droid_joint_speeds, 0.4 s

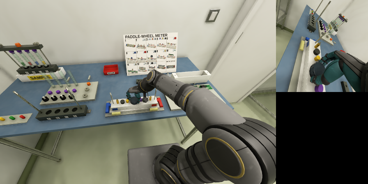R joints -35 -13 -25 124 29 44 -62, 391 128 65, 0 0 -100, 59 81 0, 43, tips 16 10 105, 21 65 105, 5 66 105. Torso joints 408. Base. Head -7 47. Camera 18 149 530, 68 -8 -73, -12 -99 0

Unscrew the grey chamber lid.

[0.54, -0.23, 0.83, 0.25, -0.86, -0.51, 1.91, 0.35, -0.002, -0.014, 0.000, 0.001, 0.014, 0.000, 0.000, 0.009, 0.000, 0.000, 0.000, 0.000, 0.000, 0.00, 0.00]
